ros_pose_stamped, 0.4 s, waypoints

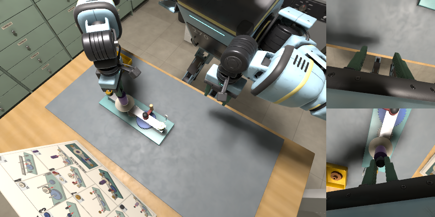R 584 -60 154, 0 0 -100, 77 63 0, 19. L 360 210 150, 0 0 -100, 16 -99 0, 60. Base. Camera 713 291 676, -32 -32 -89, -70 72 0
right_pose: {position: {x: 0.5837, y: -0.0603, z: 0.1542}, orientation: {x: 0.429, y: 0.904, z: 0.000, w: 0.001}}
right_gripper: {position: 0.0187}
left_pose: {position: {x: 0.3604, y: 0.2095, z: 0.1503}, orientation: {x: -0.997, y: -0.079, z: -0.001, w: 0.001}}
left_gripper: {position: 0.0602}
base: {forward: 0.0000, left: 0.0000, turn_left: 0.000}

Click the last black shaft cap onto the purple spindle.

right_pose: {position: {x: 0.5839, y: -0.0598, z: 0.1452}, orientation: {x: 0.429, y: 0.903, z: 0.000, w: 0.000}}
right_gripper: {position: 0.0109}
left_pose: {position: {x: 0.3606, y: 0.2094, z: 0.1502}, orientation: {x: -0.997, y: -0.079, z: -0.001, w: 0.001}}
